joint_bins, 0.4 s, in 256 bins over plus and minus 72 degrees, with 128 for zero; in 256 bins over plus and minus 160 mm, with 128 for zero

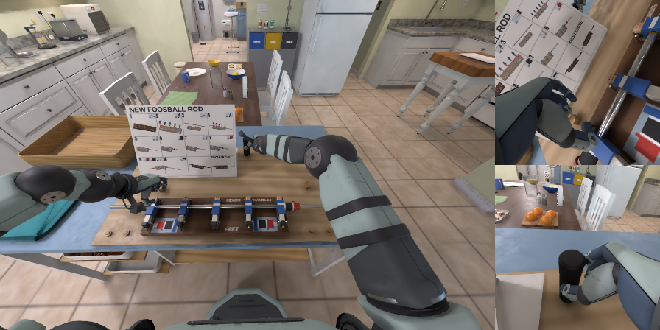R joints 110 -7 22 60 14 4 44, 732 -14 897, 33 56 -76, 86 -51 -1, 14, tips 13 21 104, 14 58 105, 5 37 57, -8 34 51. L joints 146 75 42 128 55 5 -60, 440 287 935, 0 0 -100, -94 34 0, 24, tips 13 -14 91, 14 -65 91, 6 -36 63, -8 -34 55. Torso joints 677. Base. Camera 135 0 1410, 68 -2 -74, -2 -100 0

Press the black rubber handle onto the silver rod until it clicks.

140 147 134 147 130 120 139 2 128 128 128 128 128 128 128 128 127 128 128 126 128 128 128 128 128 128 128 78 128 128 128 128 128 128 128 128 128 128 128 128 128 128 128 128
